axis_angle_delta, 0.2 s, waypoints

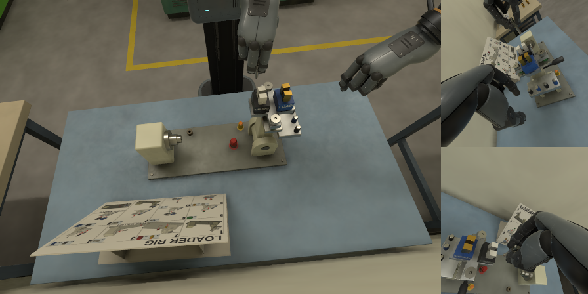R 540 22 392, -1 -1 -100, 95 -31 -1, 4, tips 17 35 123, 24 57 124, 6 54 124, -14 42 56. L 590 243 344, 0 0 -100, -26 97 0, 19, tips 16 -22 124, 26 -71 125, 6 -44 75, -13 -40 66. Base. Camera 882 -75 752, -40 -1 -92, 10 99 -5

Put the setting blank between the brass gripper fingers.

right position: 1.2 3.7 -0.2; rotation: 0.14 -0.05 0.99 4.6; gripper: 0.0; thumb: 0.1 1.6 -0.5; index: -0.1 -0.9 -0.3; middle: 0.0 -0.7 -0.4; ring: 0.0 -0.1 0.1
left position: 0.0 0.0 0.0; thumb: 0.0 0.0 0.0; index: -0.1 0.0 0.0; middle: 0.0 0.0 0.0; ring: 0.0 0.0 0.0
base: 0.0 0.0 0.0
